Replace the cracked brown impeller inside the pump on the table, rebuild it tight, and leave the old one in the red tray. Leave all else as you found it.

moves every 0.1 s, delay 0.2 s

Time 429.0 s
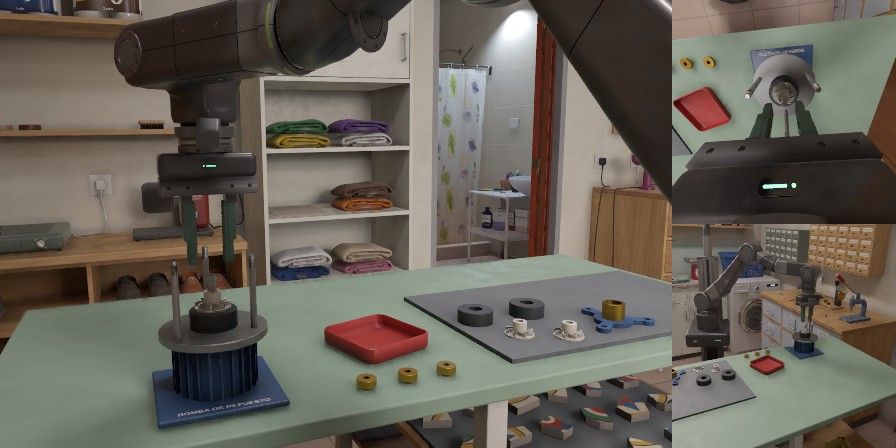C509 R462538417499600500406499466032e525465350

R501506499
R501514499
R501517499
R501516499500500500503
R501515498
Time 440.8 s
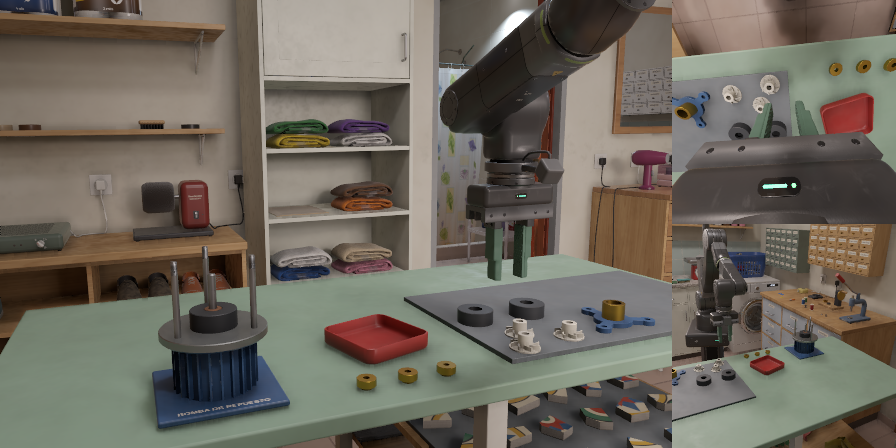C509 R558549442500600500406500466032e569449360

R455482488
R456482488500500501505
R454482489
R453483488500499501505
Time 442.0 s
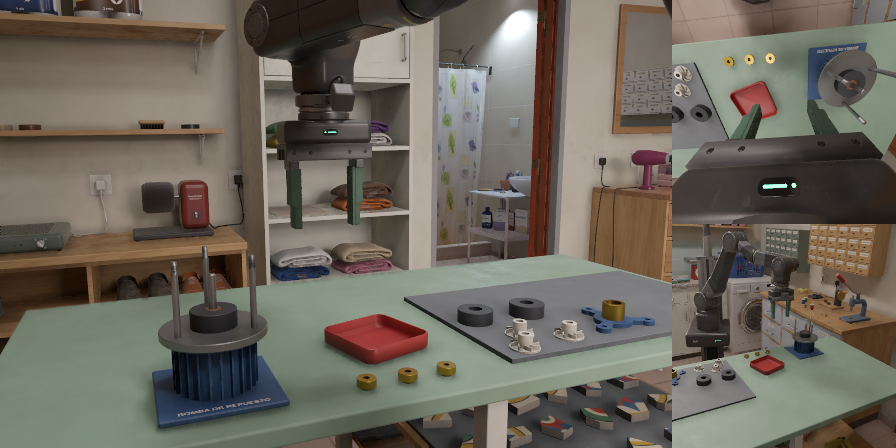C509 R491528426500600500406500466066e541454350

R452498484
R459507486
R470519490
R483526495
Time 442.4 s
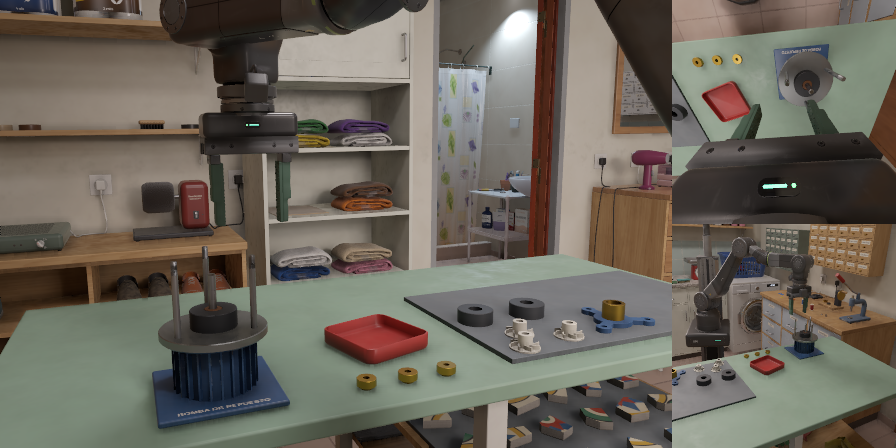C509 R469527419500600500406500465066e529461350

R494528497
R500523498
R501515499
R501508499500500500500
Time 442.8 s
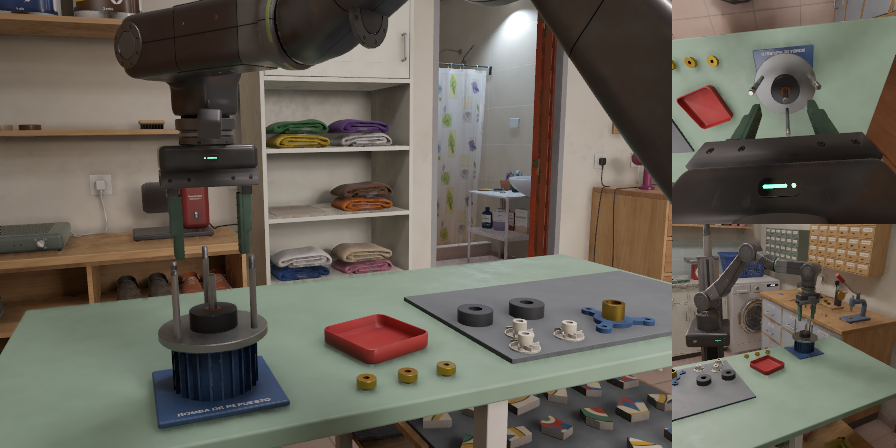C509 R462539417500600500406500465066e525465351

hold
hold
hold
R501501499
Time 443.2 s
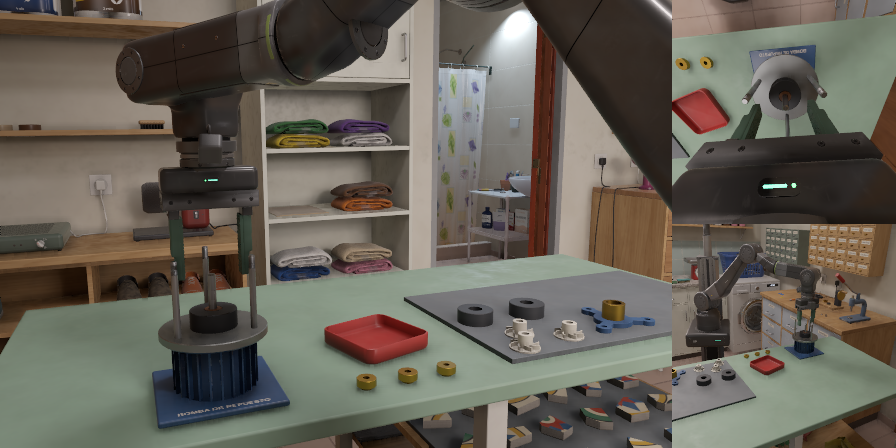C509 R462542417500600500406500465066e525465351

R501504499
R501508498
R500510498
R500513498
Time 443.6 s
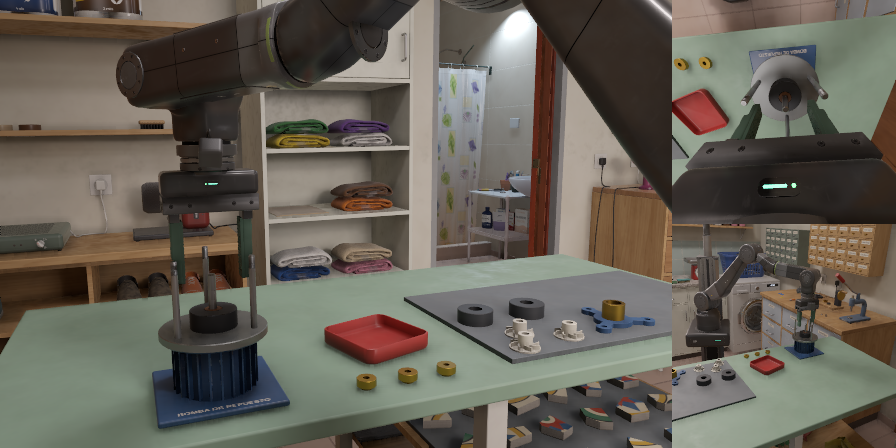C509 R462544417500600500406500465066e525465351

R500515498
R500514498
R500513499
R501511499
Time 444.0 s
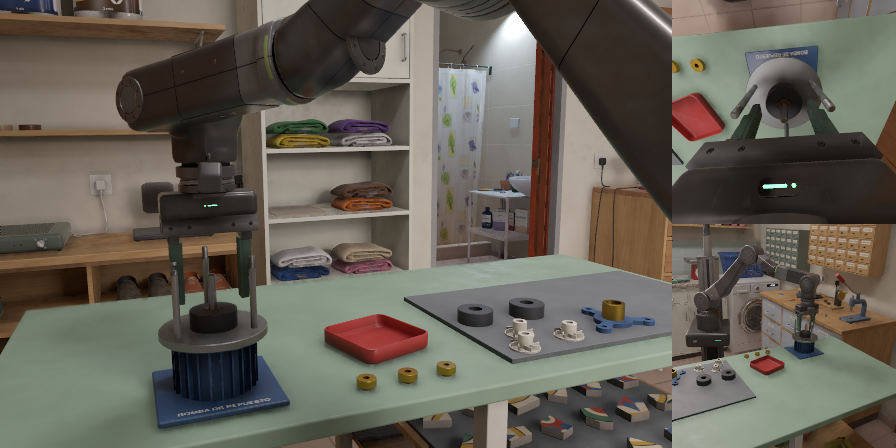C509 R462550417500600500406500465066e524467351

R501509499
R501505499
R501502499
R501500499
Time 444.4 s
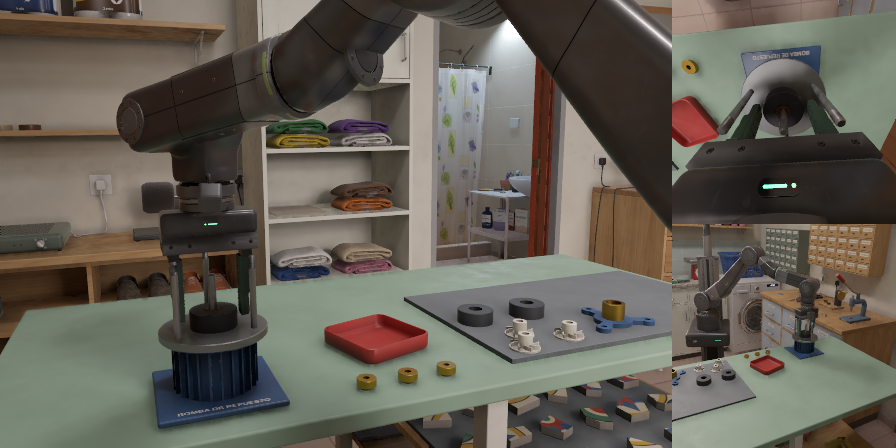C509 R462555417500600500406500465066e523468352

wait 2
R501500499500500500497
R501500500500500500495
hold
R501499500500500500495
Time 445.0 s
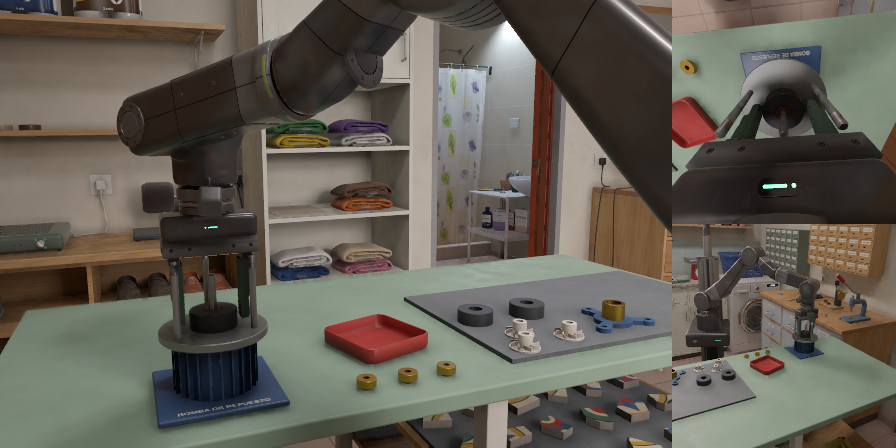C509 R462556417500600500406500465066e522468352

R501499499
R501499499500500500495
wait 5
R501498499
R501495499
R501493499
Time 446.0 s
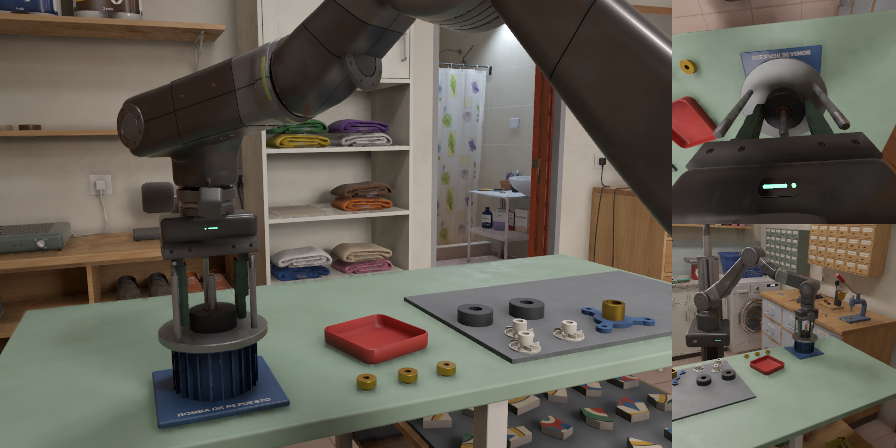C509 R462556417500600500406500465057e522469353

R501493498
R501493498
R501493499
R501494499
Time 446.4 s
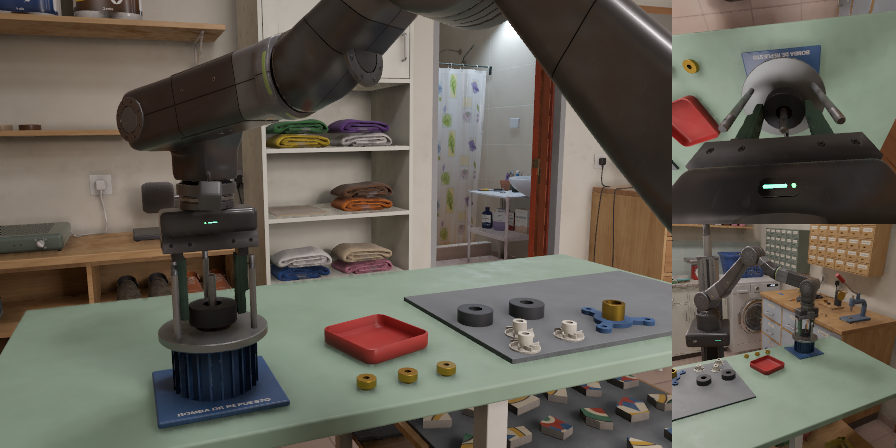C509 R462554417500600500406500465057e523468352

R501494499
R501493500
R501493500
R501494500
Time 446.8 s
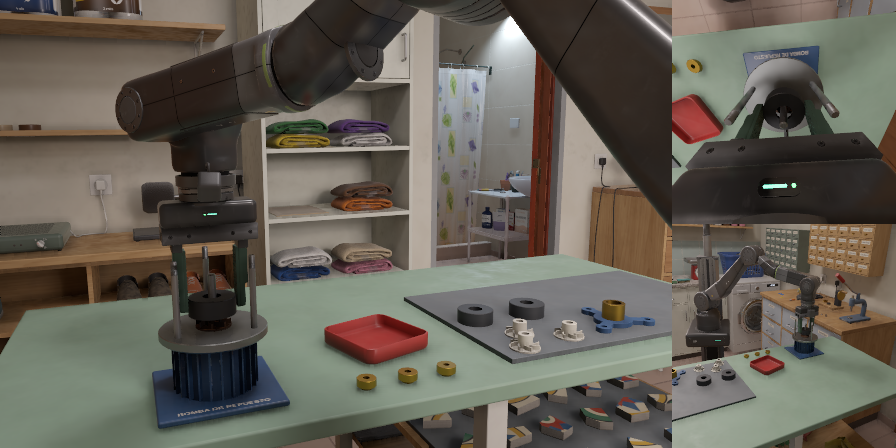C509 R462551417500600500406500465057e523467352

R501493499
R501493499
R501493499
R501494499
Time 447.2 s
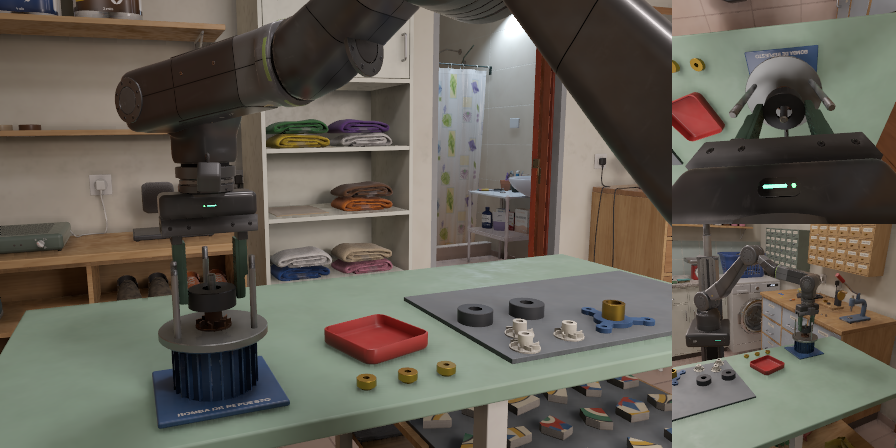C509 R462549417500600499406500465057e524467352

R501494498
R501494498
hold
hold
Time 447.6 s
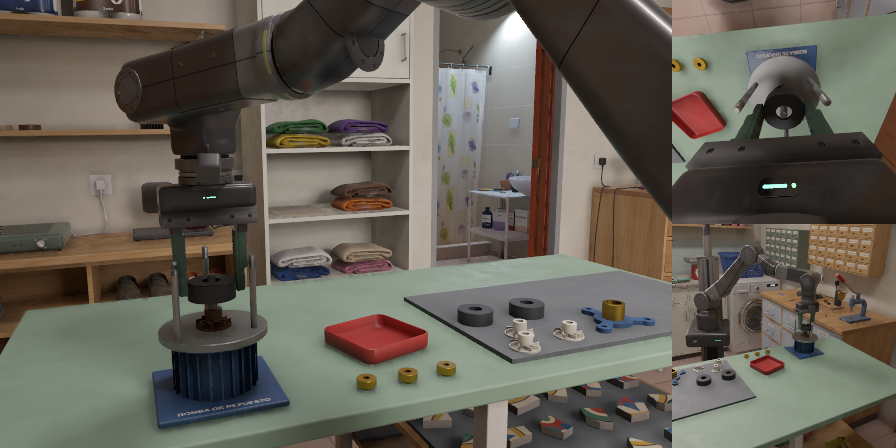C509 R462546417500600499406500465057e524466351

hold
R501493499
R501486499
R501478499
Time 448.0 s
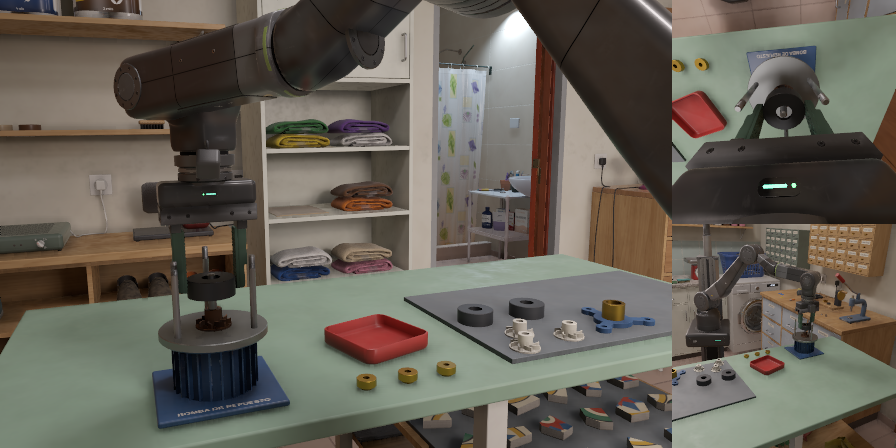C509 R462545417500600499406500465057e524466351

R501472499
R499465498
R494463496
R483473489
